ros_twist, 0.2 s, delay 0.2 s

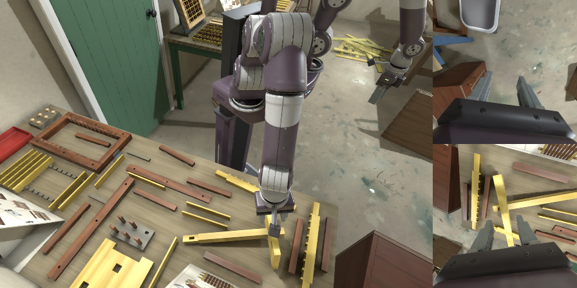R 378 -387 214, 10 14 -99, -62 -77 -17, 50. L 333 332 274, 0 0 -100, 1 100 0, 54. Base. Camera 471 -698 845, -49 44 -75, 65 76 2

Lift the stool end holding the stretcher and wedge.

right_twist: {linear: {x: -0.001, y: -0.001, z: -0.009}, angular: {x: 0.02, y: 0.00, z: 0.00}}
right_gripper: {position: 0.050}
left_twist: {linear: {x: 0.000, y: 0.000, z: 0.000}, angular: {x: 0.00, y: 0.00, z: 0.00}}
left_gripper: {position: 0.054}
cmd_vel: {linear: {x: 0.000, y: 0.000}, angular: {z: 0.00}}
